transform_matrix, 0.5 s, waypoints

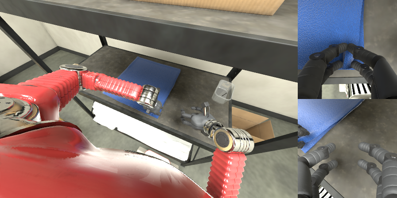R 399 -50 961, 59 47 -65, 62 -79 -1, 40, tips 18 -28 147, 18 28 147, -18 27 147, -18 -27 147. L 382 129 895, 34 -2 -94, -4 -100 0, 0, tips 18 6 148, 18 -6 149, -18 -17 146, -18 15 147. Head 25 54. Camera 85 30 1436, 53 24 -81, 42 -91 0
right matrix: 0.517 0.618 0.592 0.399 0.401 -0.786 0.471 -0.050 0.756 -0.006 -0.654 0.961; gripper: 0.040; thumb: 0.018 -0.028 0.147; index: 0.018 0.028 0.147; middle: -0.018 0.027 0.147; ring: -0.018 -0.027 0.147
left matrix: 0.940 -0.042 0.339 0.382 -0.038 -0.999 -0.017 0.129 0.339 0.003 -0.941 0.895; gripper: 0.000; thumb: 0.018 0.006 0.148; index: 0.018 -0.006 0.149; middle: -0.018 -0.017 0.146; ring: -0.018 0.015 0.147
head: 0.430 0.949

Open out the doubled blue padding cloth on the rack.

right matrix: 0.521 0.606 0.602 0.399 0.398 -0.796 0.456 -0.050 0.755 0.002 -0.656 0.961; ring: -0.018 -0.028 0.147
left matrix: 0.940 -0.042 0.339 0.381 -0.038 -0.999 -0.017 0.139 0.339 0.003 -0.941 0.915; thumb: 0.018 -0.028 0.124; index: 0.018 0.040 0.110; middle: -0.018 0.027 0.119; ring: -0.018 -0.028 0.118
